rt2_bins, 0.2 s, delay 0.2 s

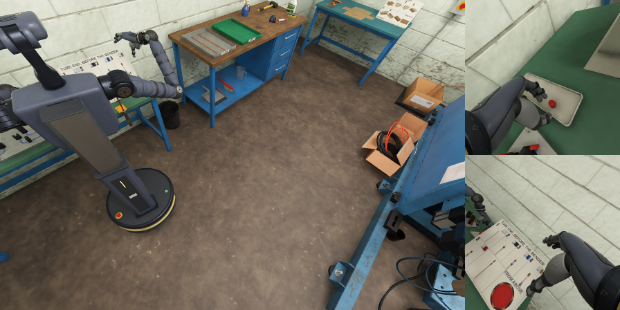R 469 -352 370, 44 37 -82, 63 53 57, 96, tips 15 -12 123, 21 106 124, 4 106 125, -13 107 122, -28 104 102. L 634 227 54, -6 -20 -98, -95 31 0, 32, tips 15 -23 124, 24 -70 125, 7 -70 125, -10 -41 66, -21 -39 59. Base. Camera -873 -186 1050, 42 -37 -83, -55 -83 8

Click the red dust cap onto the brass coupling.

0 128 128 128 128 128 128 0 128 128 128 128 128 128 128 128 128 128 128 128 128 128 128 129 124 119 128 128 128 199 128 124 127 128 129 128 128 130 127 128 127 127 128 128 127 128 128 128
